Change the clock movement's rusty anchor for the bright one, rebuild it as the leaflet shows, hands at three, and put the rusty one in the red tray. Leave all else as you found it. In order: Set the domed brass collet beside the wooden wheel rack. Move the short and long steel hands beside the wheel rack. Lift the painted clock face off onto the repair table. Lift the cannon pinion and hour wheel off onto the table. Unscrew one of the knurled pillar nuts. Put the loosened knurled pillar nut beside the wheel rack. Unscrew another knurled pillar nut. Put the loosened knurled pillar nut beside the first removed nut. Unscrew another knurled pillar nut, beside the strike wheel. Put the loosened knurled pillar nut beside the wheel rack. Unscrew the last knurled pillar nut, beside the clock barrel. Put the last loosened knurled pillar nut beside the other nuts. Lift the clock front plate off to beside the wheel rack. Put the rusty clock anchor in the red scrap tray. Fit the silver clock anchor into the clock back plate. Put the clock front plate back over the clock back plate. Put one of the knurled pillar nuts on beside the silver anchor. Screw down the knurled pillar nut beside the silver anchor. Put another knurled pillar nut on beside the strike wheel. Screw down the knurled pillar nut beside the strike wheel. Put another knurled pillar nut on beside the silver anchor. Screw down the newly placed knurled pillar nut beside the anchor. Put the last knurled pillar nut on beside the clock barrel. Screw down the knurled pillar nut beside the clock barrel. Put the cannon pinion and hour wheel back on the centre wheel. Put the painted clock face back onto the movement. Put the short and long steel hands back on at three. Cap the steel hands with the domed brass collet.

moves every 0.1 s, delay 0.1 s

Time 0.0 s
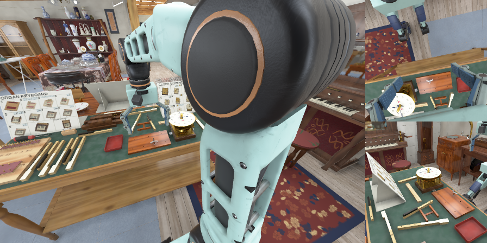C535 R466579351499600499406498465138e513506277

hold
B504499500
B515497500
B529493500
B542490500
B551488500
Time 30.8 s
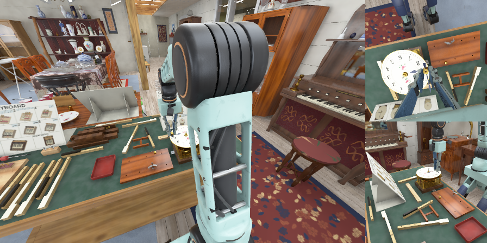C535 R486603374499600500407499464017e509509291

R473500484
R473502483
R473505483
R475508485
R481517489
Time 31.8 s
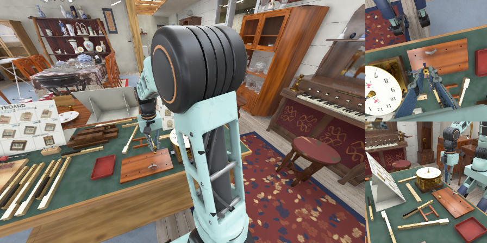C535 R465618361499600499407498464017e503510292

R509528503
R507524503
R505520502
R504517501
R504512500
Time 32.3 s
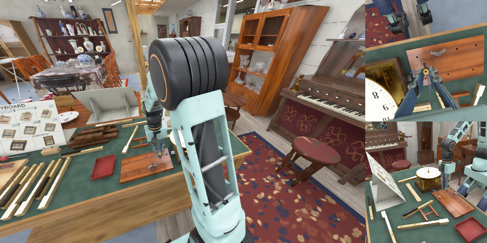C535 R469632362498600499407498464017e500513298

R503508500
R501504501
hold
hold
hold
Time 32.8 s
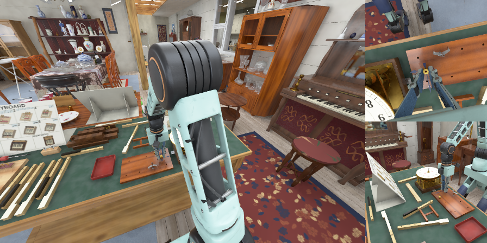C535 R470636362498600499407498464017e500514299

R500500500
R500502500
hold
R500502500
R501502499
R501503500
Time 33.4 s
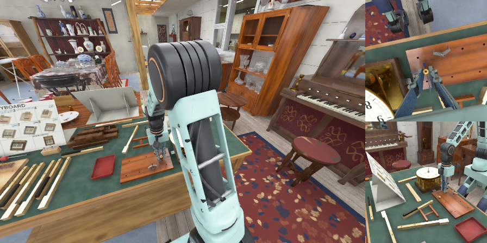C535 R470637363498600499407498464017e499514300

R500502500
R500502500
R500502500
R500502500
R500502500
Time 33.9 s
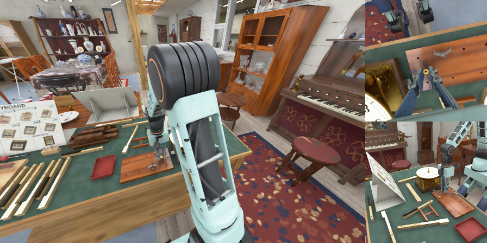C535 R470638362498600499407498464017e499514300

R500502499
R500502500
R500502500
R500502500
hold
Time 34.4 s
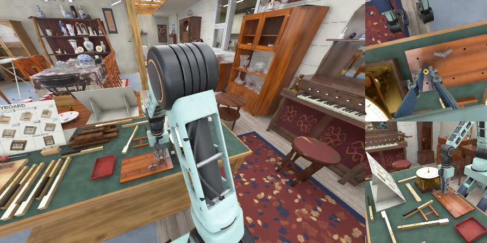C535 R470640362498600499407498464017e499515301

R500502500
R500502500
R500502500
R500500500
hold
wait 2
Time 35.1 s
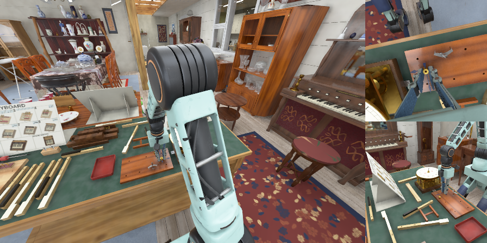C535 R470640362498600499407498464017e499515301

hold
hold
R500500500500500500514
R500500500500500500513
hold
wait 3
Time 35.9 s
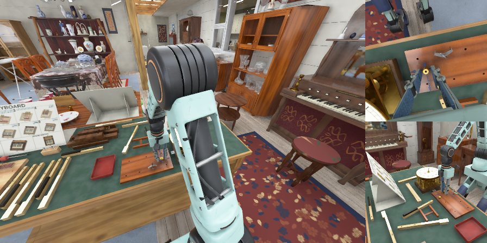C535 R470640362498600499407498464030e499515301

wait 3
R500498500
R500494500
R500489500
R499484500
R498481500
R498480500
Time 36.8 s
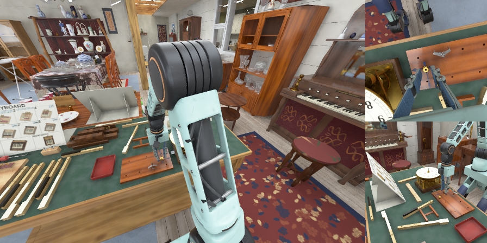C535 R470637362498600499407498464030e500514299

R499487500
hold
hold
R501495499500500499488
R501488498
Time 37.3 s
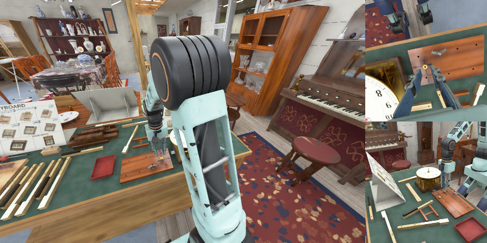C535 R470630362498600499407498464030e501512296

R501482497
R502478496500500501500
R502472496500501504500
R504468496499502507500
R509468495498503511500
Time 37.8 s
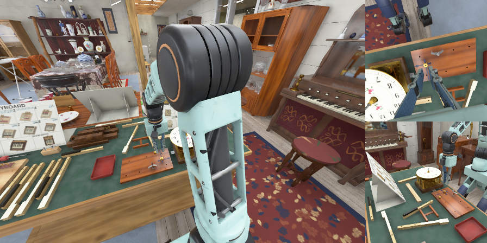C535 R470619361496600500406497465018e506509290

R514470494498505515500
R521476495498505517500
R528483496498505517500
R532489497498505518500
R534494497498505517500
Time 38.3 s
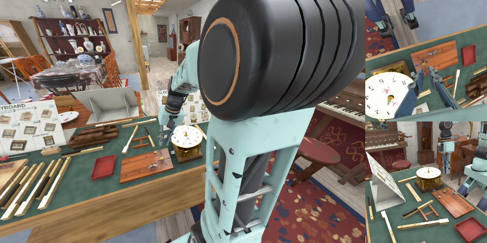C535 R480605358469595499408470473018e517506278

R534497498498505517500
R534497498498505517500
R534497498498504517500
R534497498499504517500
R535499499498505517500
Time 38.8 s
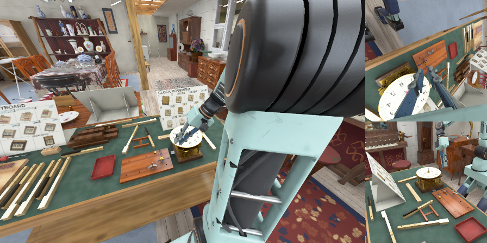C535 R499603356439579500422440482018e522506280

R535500500498505517500
R535502503498505517500
R534504506498505517500
R534507509498505517500
R532509511498505517500
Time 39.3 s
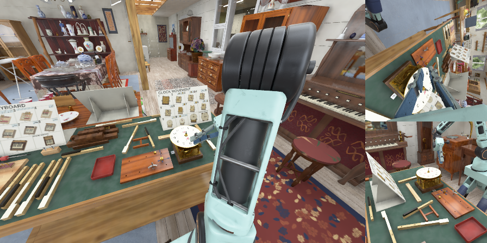C535 R517603357419558505442419490018e528512299

R529511513498504517500
R528514516498505517500
R527515517498505517500e544536528
R526514516499505517500e550535516
R526514517499506517500e551536510
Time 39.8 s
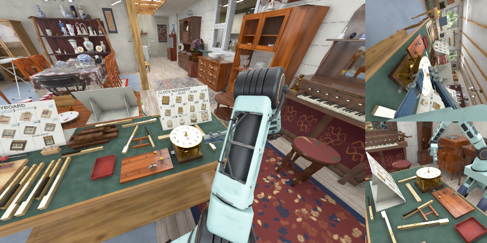C535 R535610365404526512474404498018e548529322

R523516520498506517500e549538506
R515517519499504513500e540535502
R506518518499503508500e531528499
R494515514499503504500e519516496
R486510507500502501500e509504495
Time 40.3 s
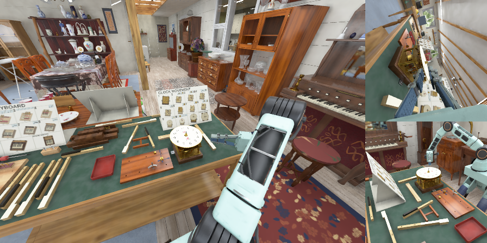C535 R545619375402500519501400501018e572549325

R485506503e504499495
R490503502
R495501501e501498498
hold
R500501500
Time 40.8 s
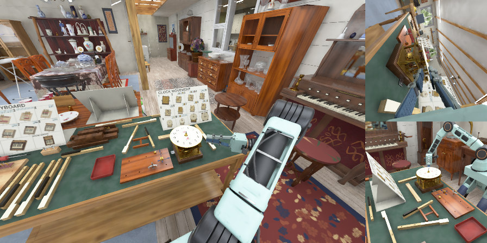C535 R540622377402498521502400501018e575550323

hold
hold
hold
R499500500
R497499501
R495499502
